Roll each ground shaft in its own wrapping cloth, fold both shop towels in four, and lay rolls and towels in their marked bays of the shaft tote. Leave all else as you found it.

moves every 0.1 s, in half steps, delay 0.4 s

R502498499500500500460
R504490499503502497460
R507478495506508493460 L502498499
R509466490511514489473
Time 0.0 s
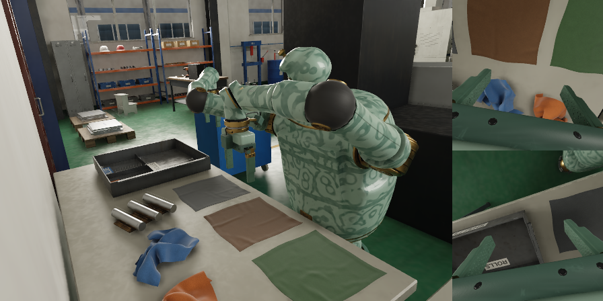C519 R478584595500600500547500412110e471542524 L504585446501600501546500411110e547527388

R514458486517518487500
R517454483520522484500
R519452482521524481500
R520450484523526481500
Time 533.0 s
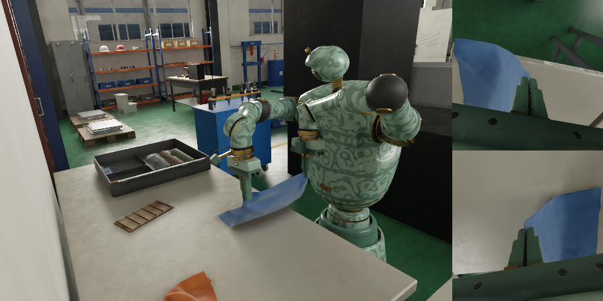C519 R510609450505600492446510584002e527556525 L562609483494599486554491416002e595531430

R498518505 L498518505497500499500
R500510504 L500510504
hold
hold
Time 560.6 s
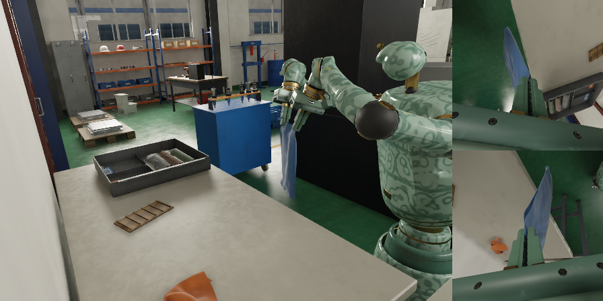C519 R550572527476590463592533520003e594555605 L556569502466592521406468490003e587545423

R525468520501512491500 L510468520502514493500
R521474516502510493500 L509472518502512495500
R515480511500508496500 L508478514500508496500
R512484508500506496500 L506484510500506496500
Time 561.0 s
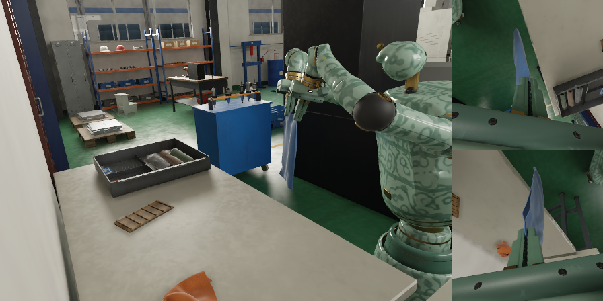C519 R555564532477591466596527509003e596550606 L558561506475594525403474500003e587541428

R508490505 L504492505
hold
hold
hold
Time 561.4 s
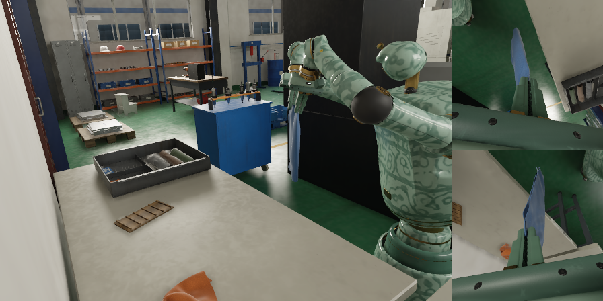C519 R559559535479592468597523502003e598546608 L559555510481594527403478507003e588538432

hold
hold
hold
hold
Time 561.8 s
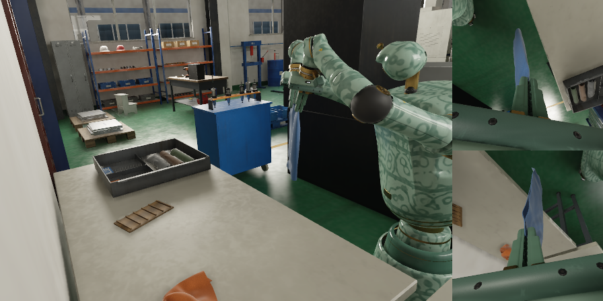C519 R559558536480593468598522502003e599545608 L559555510482594527403479508003e588537433

hold
hold
hold
hold
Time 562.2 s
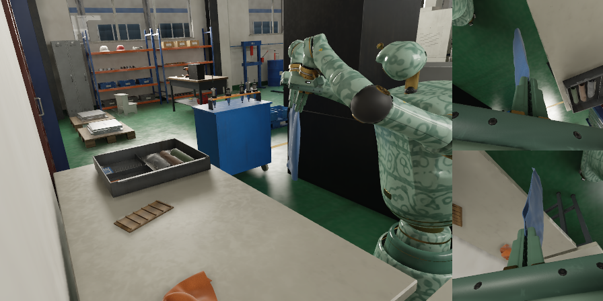C519 R559558536480593468598522502003e599545608 L559555510482594527403479508003e588537433

hold
hold
hold
hold
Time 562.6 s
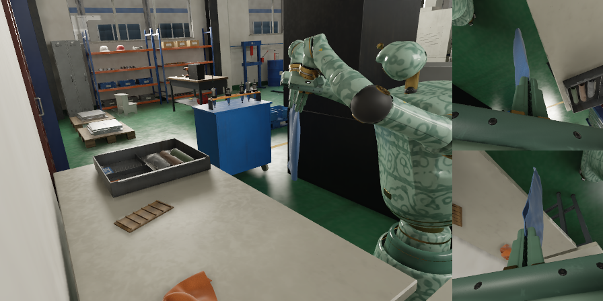C519 R559558536480593468598522502003e599545608 L559555510482594527403479508003e588537433

hold
hold
hold
hold
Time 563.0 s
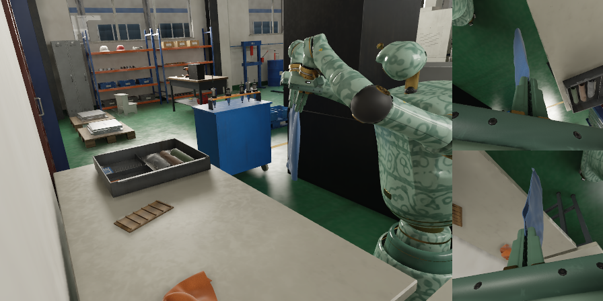C519 R559558536480593468598522502003e599545608 L559555510482594527403479508003e588537433

R496496501 L497496499
R490494502499502503500 L491494499499500503500
R484490504500502504500 L485490499500500504500
R480486503500500506500 L478488500500500504500
R477484502500500506500 L475486497500500506500
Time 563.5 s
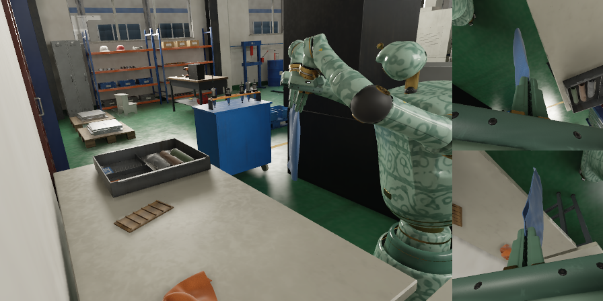C519 R559558536480593468598522502003e599545608 L559555510482594527403479508003e588537433

R475484503500500506500 L473486496500500506500
R478486504500500506500 L475486497500500506500
R482488503 L480488499500500504500
R486490503500502504500 L485490501500500504500
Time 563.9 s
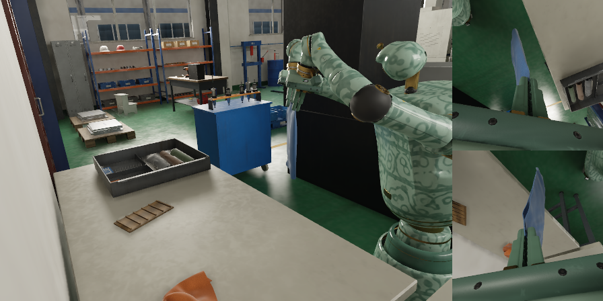C519 R556556536477592468597524501003e599544607 L556553510480594527403477508003e588537434

R490492502 L489492500
hold
hold
L502498499
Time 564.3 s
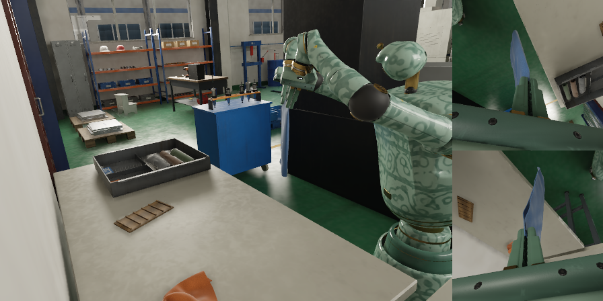C519 R551553537474591468596528502003e599542606 L551551509477593527404473508003e587537436

hold
hold
hold
hold
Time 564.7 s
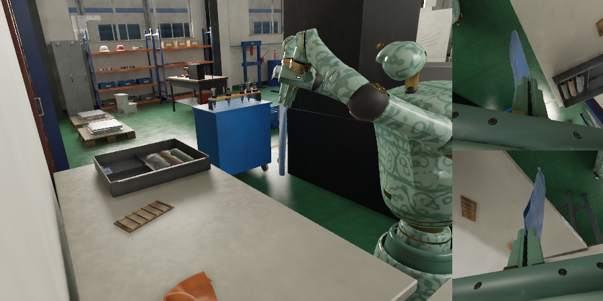C519 R550553537473591468596529501003e599542605 L549550509475593527404472508003e587536437

hold
B501498500
B502497501
B503495502
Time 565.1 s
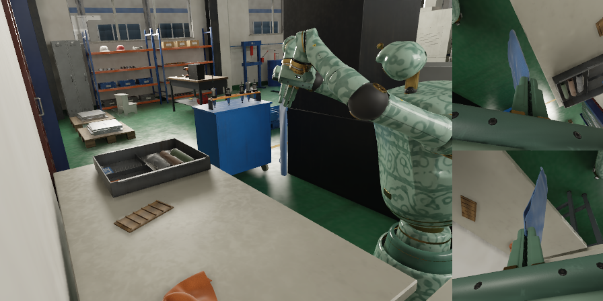C519 R550553537473591468596529501003e599542605 L549550509475593527404472508003e587536437

R500498500 B504494502
B505493503
B505492503
B506490504
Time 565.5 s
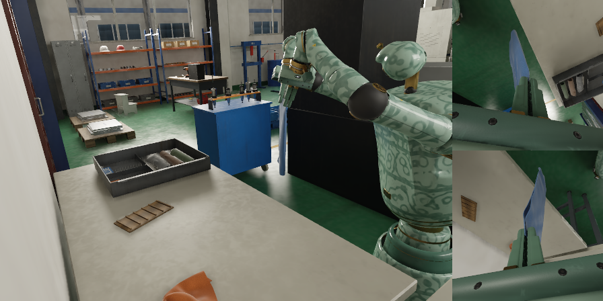C519 R549553538473591468596529501003e598542606 L549550510475593527404472508003e587536437

B507488504
B508487505
B508487506
B509485506
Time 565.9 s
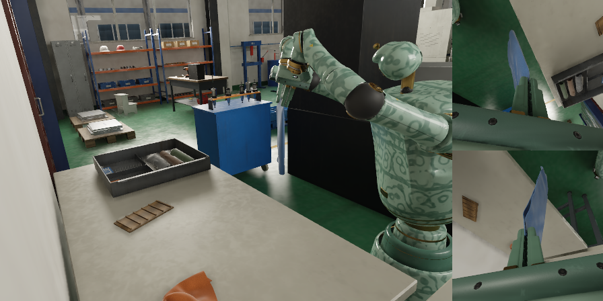C519 R547553539473591468596529502003e596542608 L547550512475593527404472507003e586536439

B510484506
B511482507
B512481507
B513480508
